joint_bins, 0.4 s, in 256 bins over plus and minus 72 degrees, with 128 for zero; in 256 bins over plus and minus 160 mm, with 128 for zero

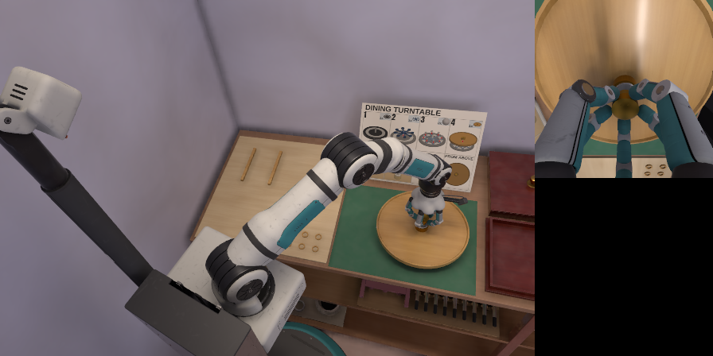R joints 26 59 78 0 43 -167, 623 -278 112, 0 0 -100, -77 63 0, 32, tips 0 -22 147, 23 -7 147, 15 21 147, -14 20 147, -23 -7 147. Torso joints 805. Base. Camera -185 -410 1352, 45 44 -78, 52 -84 -17

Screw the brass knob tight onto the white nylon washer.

128 128 128 128 129 139 22 128 137 122 116 133 120 118 115 120 135 117 119 140 131 120 128 128 128 128
